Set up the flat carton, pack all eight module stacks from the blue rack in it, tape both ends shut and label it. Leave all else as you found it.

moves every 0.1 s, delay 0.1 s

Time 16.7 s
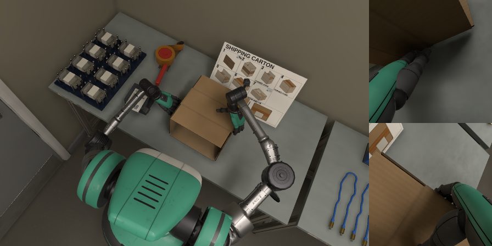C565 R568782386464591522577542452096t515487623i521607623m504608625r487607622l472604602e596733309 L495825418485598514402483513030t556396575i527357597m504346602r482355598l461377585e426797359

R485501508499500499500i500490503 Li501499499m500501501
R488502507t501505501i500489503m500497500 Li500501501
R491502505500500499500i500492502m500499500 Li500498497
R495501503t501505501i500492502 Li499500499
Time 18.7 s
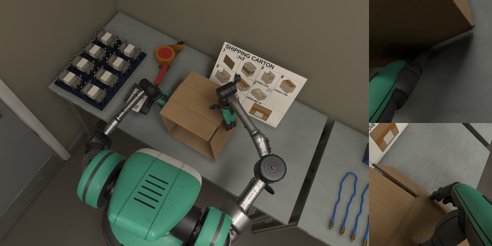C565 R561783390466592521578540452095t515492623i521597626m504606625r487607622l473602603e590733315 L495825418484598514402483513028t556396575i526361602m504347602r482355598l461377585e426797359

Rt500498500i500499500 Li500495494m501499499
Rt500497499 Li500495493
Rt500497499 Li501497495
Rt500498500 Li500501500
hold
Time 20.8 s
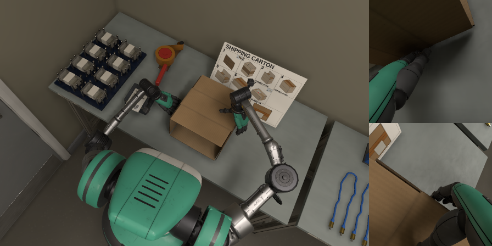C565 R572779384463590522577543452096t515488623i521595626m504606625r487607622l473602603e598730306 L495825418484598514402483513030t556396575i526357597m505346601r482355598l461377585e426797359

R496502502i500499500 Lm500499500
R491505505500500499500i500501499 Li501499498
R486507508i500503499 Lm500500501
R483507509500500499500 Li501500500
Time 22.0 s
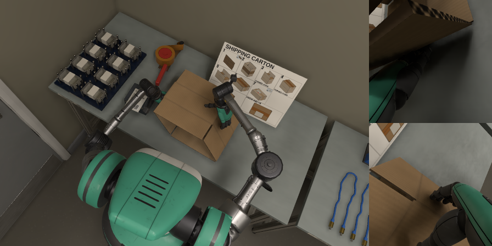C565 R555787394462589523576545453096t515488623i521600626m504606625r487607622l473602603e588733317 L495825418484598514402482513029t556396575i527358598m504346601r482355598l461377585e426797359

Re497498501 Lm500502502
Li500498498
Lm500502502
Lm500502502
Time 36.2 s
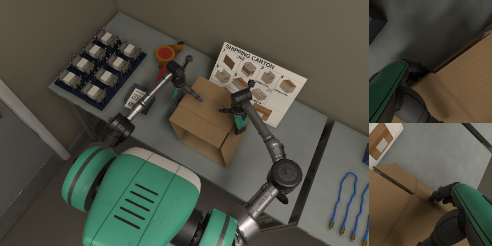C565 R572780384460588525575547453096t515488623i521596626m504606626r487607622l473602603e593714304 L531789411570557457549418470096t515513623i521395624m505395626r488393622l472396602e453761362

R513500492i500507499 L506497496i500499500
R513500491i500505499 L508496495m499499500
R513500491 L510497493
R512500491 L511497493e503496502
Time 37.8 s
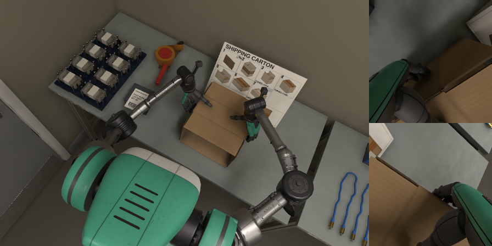C565 R583780377461589525575547453096t515488623i521606624m504607626r487607622l473602603e600714294 L541790405570557457549418470096t515514622i521394624m504394625r488393622l472396602e456758364

hold
Ri500499501 Lt499497501
hold
Lt499497501
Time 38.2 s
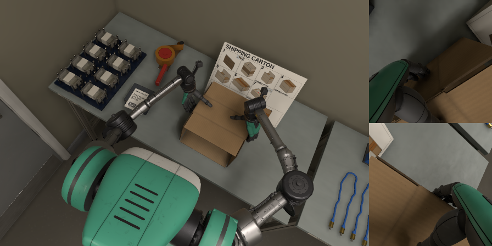C565 R583780377461588525575547453096t515488623i521607624m504607624r487607622l473602603e600714294 L541790405570557457549418470096t515514622i521394624m504394625r488393622l472396602e456758364

R499500500m500498501 L500501500t499496501
R498500501 L500502500
L500503500
Rm500498501 L500503500
R501499500 L500504500t499495501m499500499
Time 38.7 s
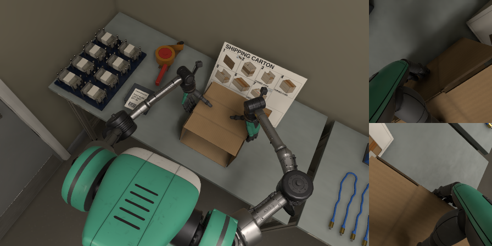C565 R583780377461589525575546453096t515488623i521606624m504607625r487607622l473602603e600714295 L541790405570557457549418470096t515514622i521394624m504393625r488393622l472396602e456758363

R503498498 Lt500494502m499500500
R506497496 L500503499t500493502
R509496495m500498500 Lt500491502
R510495494m500500499
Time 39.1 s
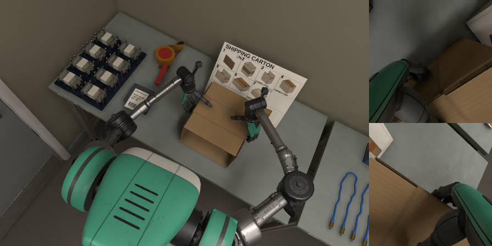C565 R584780376461588525575547453096t515488623i521606624m504606626r487607622l473602603e601714294 L541791405570557457548418470096t515516622i521394624m504393625r488393622l472396602e456758363

R509495494m500501500 Lt500489503m500501500
R507496496
R505498498m500501500 Lt499491502
R503499499 Lt499491502i500501501
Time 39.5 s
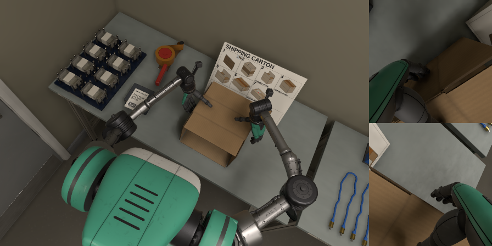C565 R588778374460588525575547453096t515488623i521606624m504606626r487607622l473602603e602713291 L541791405570557457548418470096t516515622i521393624m504393625r488393622l472396602e455758363

Lt499492502
Lt499493501m500502500
Li500501500
Lt498493501m501502501
hold
Lm501502501
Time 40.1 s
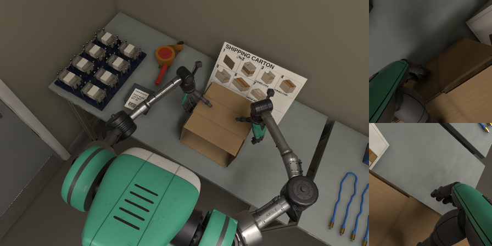C565 R589778373460588525575547453096t515488623i521606624m504606625r487607622l473602603e603713290 L541791405570557457548418470096t515514622i521395624m504393625r488393622l472396602e455758363

hold
Lm500502500
hold
hold
Li500499500m500502501
hold
hold
hold
Lm500503500
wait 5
R507497494500499501500
R514493488501499501500
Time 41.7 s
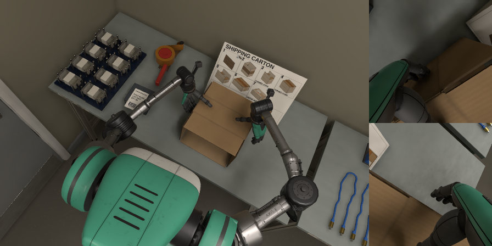C565 R589778373461588525575547453096t515488623i521606624m504606625r487607622l473602603e603713290 L541791405570557457548418470096t515514622i521394624m504393625r488393622l472396602e455758363

R521489483502498502500
R525486480503498502500
R528485478503498502500
R529485479503498502500 Lt498493501m500503501
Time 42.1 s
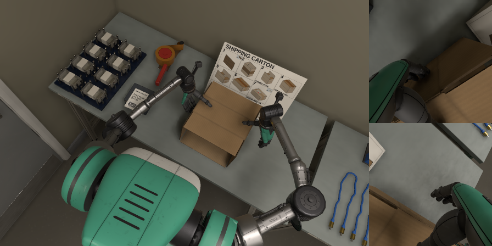C565 R596774367458587526575549456096t515488623i521606624m504606625r487607622l473602603e607712281 L541791405570557457548418470096t515514622i521394624m504393625r488393622l472396602e455758363

R528486479503498503500
R528487479502498503500
R528487479502498502500
R527487481503498502500
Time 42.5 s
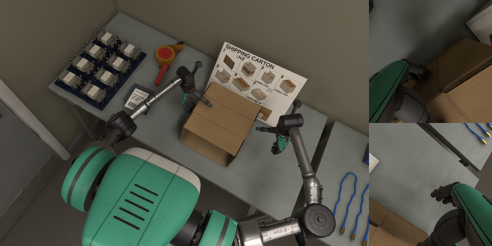C565 R608767358454584529574554461096t515488623i521606624m504606625r487607622l473602603e610712269 L541791405570557457548418470096t515514622i521394624m504393625r488393622l472396602e455758363

R522488484502498502500 Li500501500
R516492487501498501500
R508495493
R503498498500500500500 Lm500504501
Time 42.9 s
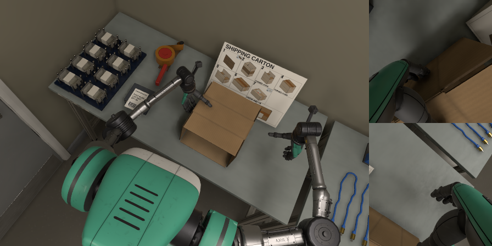C565 R617763351451582530574557465096t515488623i521606624m504606625r487607622l473602603e611712261 L541791405570557457548418470096t515514622i521395624m504393625r488393622l472396602e455758363

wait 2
Lm500503500
hold
Li500499499
R499501501501500501500
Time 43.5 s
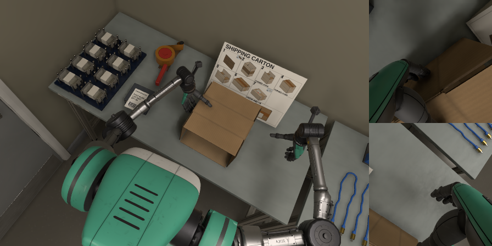C565 R617762350451582530574557465096t515488623i521606624m504606625r487607622l473602603e611712260 L541791405570557457548418470096t515514621i521395624m504394625r488393622l472396602e455758363

R496502503502501502500
R492503506503504505500
R487503510505506508500 Li500498499
R482504514506509511500
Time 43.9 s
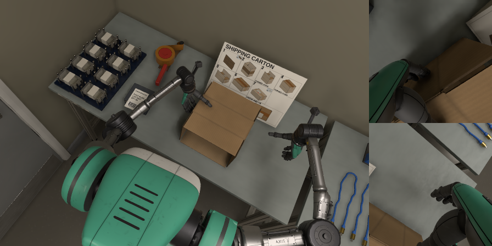C565 R615763352448579534570562464096t515488623i521606624m504606625r487607622l473602603e612713260 L541791405570557458548418470096t515514621i521395624m504394625r488393622l472396602e455758363

R477504518508512515500 Li500497499
R473503521509515519500 Li500497498
R470501523509518523500 Li500497498
R467498525508521528500
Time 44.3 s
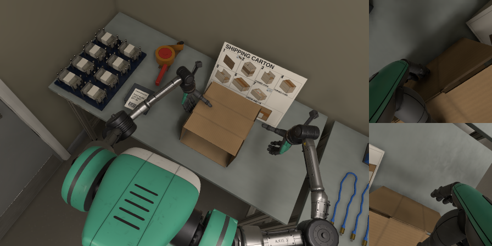C565 R605764361441561553547579461096t515488623i521606624m504606625r487607622l473602603e612715260 L541791405570557457548418470096t515514621i521394624m504394625r488393622l472396602e455758363

R466494527507525532500
R468490528506529537500 Li501496498m500503501
R471487528503532541500
R478484528500534546500
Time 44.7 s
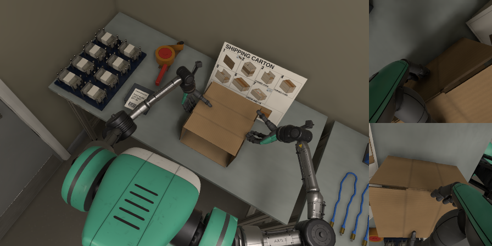C565 R591760373445527579490592462096t515488623i521605624m504606625r487607622l473602603e612719261 L541791405570557457548418470096t515514621i521394624m504393625r488393622l472396602e455758363

R485482527496536551500 Li500495498
R495483525492537556500
R504486523488538560500e498520495 Li500495498
R514491520485539564500 Li500501500
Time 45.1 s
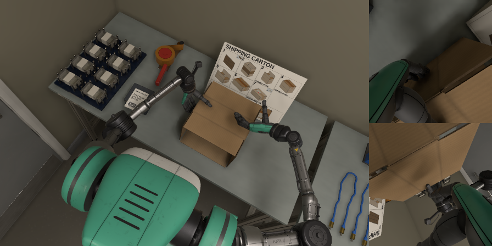C565 R587753383476507597425562477096t515488623i521605624m504606625r487607622l473602603e611725260 L541791405570557457548418470096t515514621i521392623m504393625r488393622l472396602e455758363

R522497516483538567500 Li500503501
R530502513482537570500
R536506510482537571500
R539509507483536570500
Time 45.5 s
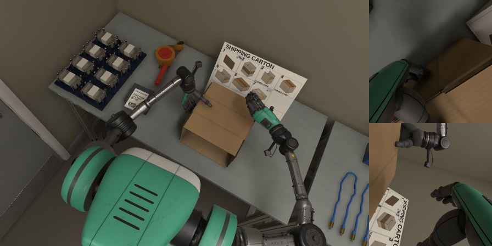C565 R598752391518534592413462531096t515488623i521605624m504606625r487607622l473602603e611732258 L541791405570557457548418470096t515514621i521395624m504393625r488393622l472396602e455758363

R540511504484535568500
R538511501486534566500
R534509499486533563500
R529508496486532560500
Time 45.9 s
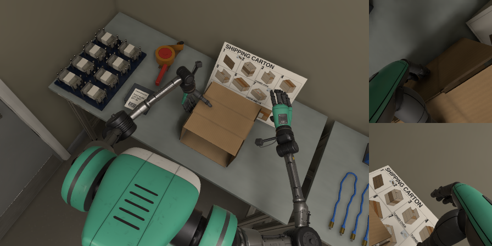C565 R614758391507569572499427569096t515488623i521605624m504606625r487607622l473602603e609737256 L541791405570557457548418470096t515514621i521395624m504393625r488393622l472396602e455758363

R523507493485530557500
R516508489484527553500e499503506
R511508486483524548500
R507510482482523543500e499504507
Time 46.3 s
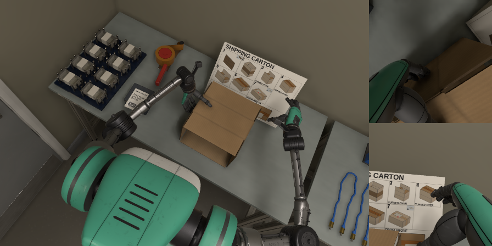C565 R621761388478576561566466567096t515488623i521605624m504606625r487607622l473602603e609739258 L541791405570557457548418470096t515514621i521395624m504393625r488393622l472396602e455758363

R505510479481521538500 Lm501504500
R503513476480520535500e498505507
R503511475480519531500
R501513473480518528500e498505506
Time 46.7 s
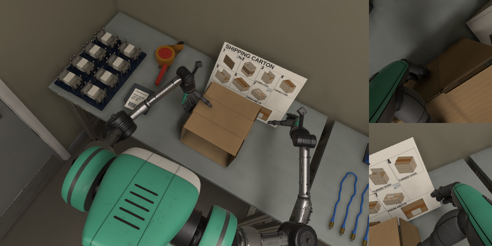C565 R622766378450570552586533538096t515488623i521605624m504606625r487607622l473602603e608740260 L541791405570557457548418470096t515514621i521395624m504394625r488393622l472396602e455758363

R501510472481517525500 Lm500503501
R500510472481515522500e498506505
R500507473482513519500
R498507475484512517500e497505505
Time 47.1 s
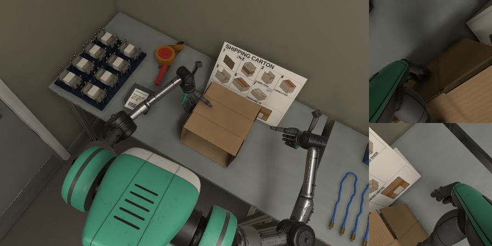C565 R621769367440564548576565509096t515488623i521605624m504606625r487607622l473602603e608742262 L541791405570557457548418470096t515514621i521395624m504394625r488393622l472396602e455758363

R498504477485510514500
R498504480487508512500e498503504 Li500499499
R498503483489506510500
R498502486491505509500
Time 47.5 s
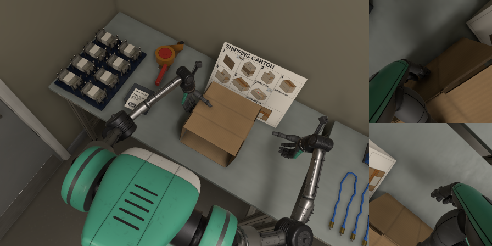C565 R620771356433559545557580481096t515488623i521605624m504606625r487607622l473602603e607743262 L541791405570557457548418470096t515514621i521395624m504394625r488393622l472396602e455758363

R499500490493504506500e499502503
R499500493495503504500
R499500496497501502500 Li500498499
Lm500503501
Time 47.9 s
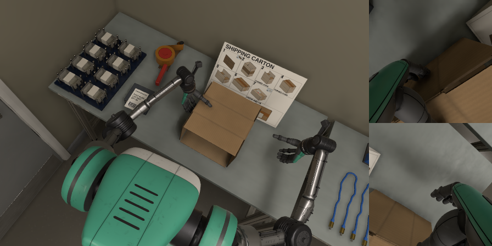C565 R619771352431557544549582470096t515488623i521605624m504606625r487607622l473602603e607744263 L541791405570557457548418470096t515514621i521395624m504394625r488393622l472396602e455758363

Li500497498
hold
Li500496498m499503500
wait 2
Li500495498
Lm500502501
Lt499494502i501495498
Li501500500
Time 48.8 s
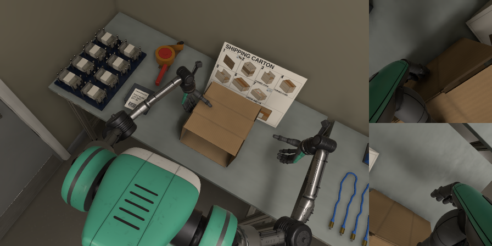C565 R619771352430557543549582470096t515488623i521605624m504606625r487607622l473602603e607744263 L541791405570557457548418470096t515514621i521392623m504394625r488393622l472396602e455758363

R499501502 Li500502501
R493502507499500499500
R485504515
R477507523499500498500 Lm500502500
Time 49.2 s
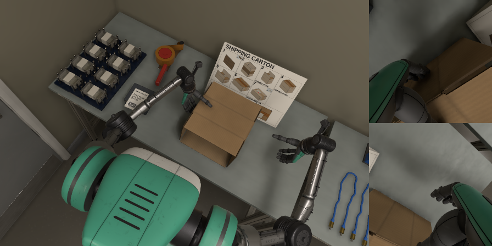C565 R618771353430557543549582470096t515488623i521605624m504606625r487607622l473602603e606744264 L541791405570557457548418470096t515515621i521394624m504394626r488393622l472396602e455758363

R473510527498500497500 Lt499493501
R471510529498499496500
R471510528498499496500 Lm501501500
R471512525497500495500 Lt499493501i500501500
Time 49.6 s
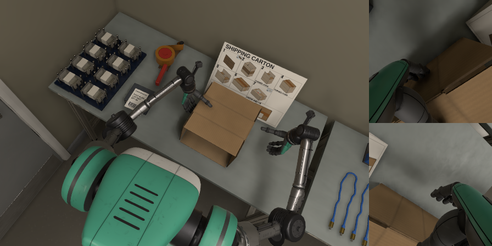C565 R608775363432561541553579468096t515488623i521605624m504606625r487607622l473602603e604747272 L541791405570557457548418470096t515514622i521393624m504394625r488393622l472396602e455758363

R471514522497500495500
R473516518 Lt499493502
R476517515
R480517512500500500500 Li500501501m500502501
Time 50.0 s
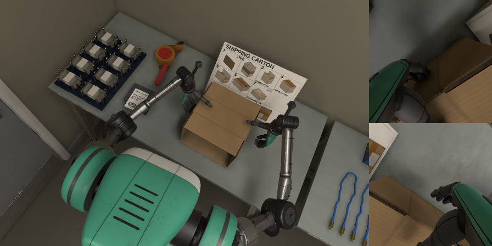C565 R596781373436567538557574466096t515488623i521605624m504606625r487607622l473602603e599750281 L541791405570557457548418470096t515514622i521394624m504393625r488393622l472396602e455758363

R483516510 Lt499492502
R487511507
R492507504
R495504503
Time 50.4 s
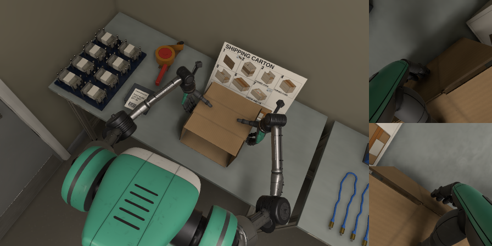C565 R589787377436567538557574466096t515488623i521605624m504606625r487607622l473602603e596753284 L541791405570557457548418470096t515514622i521394624m504394625r488393622l472396602e455758363

R497503503 L500503500m499502500
R497503503 L501503499
R496503503 L503504498
R496503503 L504504497
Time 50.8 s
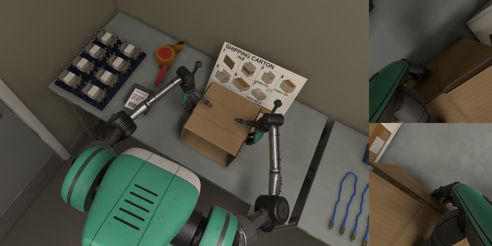C565 R587788377436567538558574466096t515488623i521606624m504607625r487607622l473602603e596753285 L541791405570557457548418470096t515514622i521394624m504393625r488393622l472396602e455758363

Rm500498501 L504504497
R497503503m500497501
hold
Ri501497501m500496501 Lm500504501
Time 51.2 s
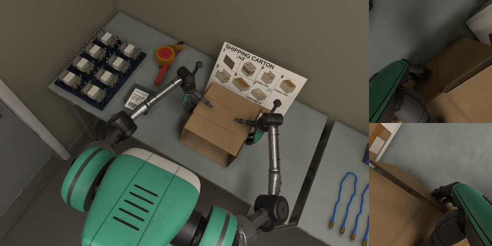C565 R587789378437568538558573465096t515487623i521608623m504608625r487607621l473602603e595753285 L542790405570557458548418470096t515513622i521393624m504392625r488393622l472396602e456758363

Li500502501
Rt500502501m501496502
Ri501496502m501495502 Li500503501
Lm500505501
hold
Rt501503501i500496501m500494501
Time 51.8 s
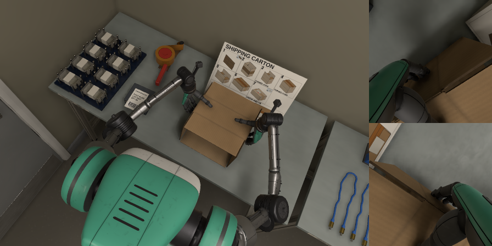C565 R587789378437568538558573465096t515486622i521606624m504608625r487607622l473602603e595753285 L542791405570557458548418470096t515513622i521394624m504393625r488393622l472396602e456758363

R496503503
Rt501504501
hold
Rt501505502 Lm500505502
Rm501495502
Rt501506502 Li500503501m500506501
Lm500506501
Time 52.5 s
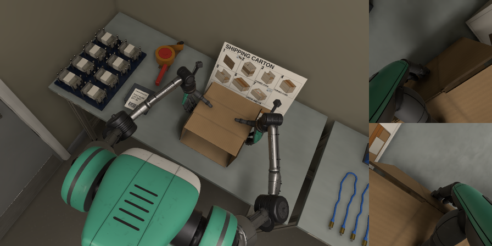C565 R587789378437568538559573465096t515486622i521605624m504607625r487607622l473602603e595753285 L542790405570557458549418470096t515513622i521394624m504393626r488393622l472396602e456758363

Rm500494501
Rt500506502 Li500502501
Rt500507502
hold
hold
Rt501507502 Lm500506501
Rt501508502
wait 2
Rt501508502 Li500503501
Rt501509503
hold
Rt501510503m501493502
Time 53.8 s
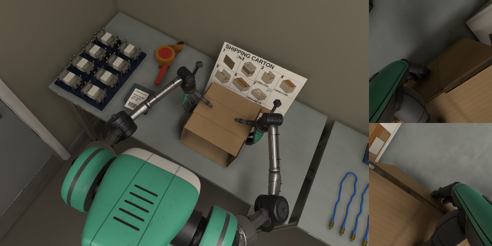C565 R587789378437568538559573465096t515487622i521605624m504607625r487607622l473602603e595753285 L542791405570557458549418470096t515514622i521394624m504393625r488393622l472396602e456758363

Rt501510502m501493501
Lm500507501
Li500504501
hold
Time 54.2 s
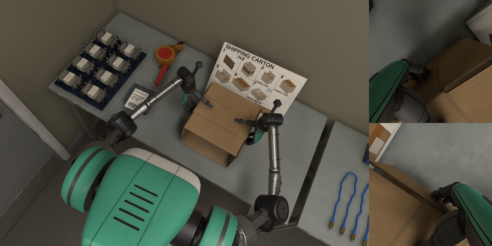C565 R587789377437568538558573465096t515487623i521606624m504607625r487607622l473602603e595753285 L542791405570557458549418470096t515514622i521394624m504393625r488393622l472396602e456758363

Rt500508502
Rt500507502
Rt500505501i501498500m500492502
hold
Ri501499500
hold
Ri500500499 Li500504501
Li500505501
Rm500491502 Li500507502
Ri501501500 L504504498i500510503
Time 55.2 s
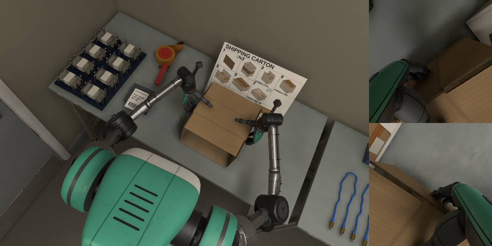C565 R587789378437568538559573465096t515488623i521606624m504608625r487607622l473602603e595753285 L542791405570557458549418470096t515514622i521395624m504393625r488393622l472396602e456758363

R495503504i501501499 Li500511503
R494503504 L505503497i499511503
R493502505m501489502 L506502496i499512503e500498502
R493500505 L506499496i499513503
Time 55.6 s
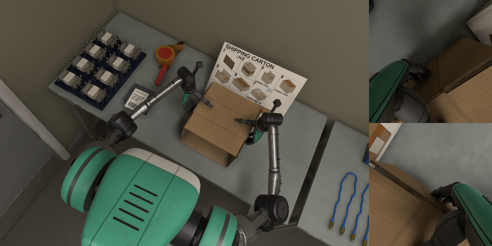C565 R587788378437568538559573465096t515488623i521608623m504608625r487607621l473602603e595753285 L542791405570558458549418470096t515514622i521395624m504394625r488393622l472396602e456758363

R493497505 L506496496e499496504
R492493503504499500500m501487502 L505493495502501498500
R491489501507499498500m500486502r500498501 L503489493505501496500t499494501m500508501
R490486497509500497500t501502500i500499500e506500486 L501486491507501494500
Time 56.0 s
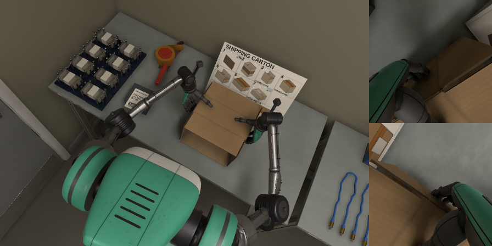C565 R587787378438568539560573467096t515490623i522608623m505610625r488608621l473602603e596754285 L542789405570558459549419468096t514513622i521394624m504392625r488393622l472396602e454757365

R488485496510500497500m500485502 L500485490509501494500m500509501
R488486495510499496500m500484502r500497501 L500485490509501493500t500495501i500515504
R489487496510499496500 L501487491509500493500
R490488497509500497500m500483502 L502488492507501494500m500510502
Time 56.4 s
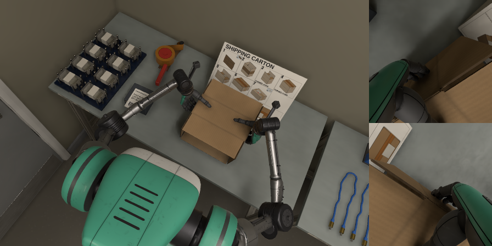C565 R585782376443567546564572475096t515490623i522608623m504609625r488608622l473602603e598754278 L540784403574558465544420459096t514512622i521393624m504392625r488393622l472396602e447760364

R491490498508500498500i500499500r500497500 L502489492506501495500m500511502
R492494500 Lt500495501i500515504
Rm500483502
Rm500482502 L505499496m501512502
